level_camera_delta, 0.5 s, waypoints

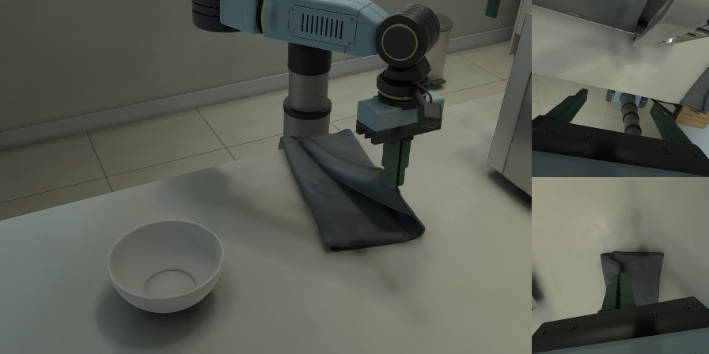R 187 505 709, 2 99 -11, -90 -3 -43, 3. L 451 370 1050, 0 100 0, -91 0 -43, 110. Camera 1621, 0 58 81, 100 0 0

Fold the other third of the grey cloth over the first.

R450542469501520499501 L500500499
